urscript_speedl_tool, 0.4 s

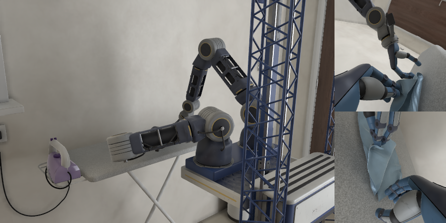R 60 589 1679, 19 98 7, -86 13 50, 30, tips 12 18 104, 18 60 105, 4 61 105, -10 61 102. L -36 564 1607, 29 67 68, -41 73 -55, 0, tips 11 -35 105, 19 -41 105, 4 -39 106, -10 -38 103. Camera 1498, 0 25 97, 100 0 0

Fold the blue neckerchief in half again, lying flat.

speedl(in_tool([-0.026, 0.040, -0.017, -0.17, -0.06, -0.65]), a=5) # right
rq_move(154) # right
set_thumb([0.000, -0.003, 0.000]) # right
set_index([0.001, 0.002, -0.001]) # right
set_middle([0.000, 0.002, 0.000]) # right
set_ring([0.000, 0.002, 0.000]) # right
speedl(in_tool([0.000, 0.000, 0.000, 0.00, 0.00, 0.00]), a=5) # left
rq_move(255) # left
set_thumb([0.000, 0.000, 0.000]) # left
set_index([0.000, 0.000, 0.000]) # left
set_middle([0.000, 0.000, 0.000]) # left
set_ring([0.000, 0.000, 0.000]) # left
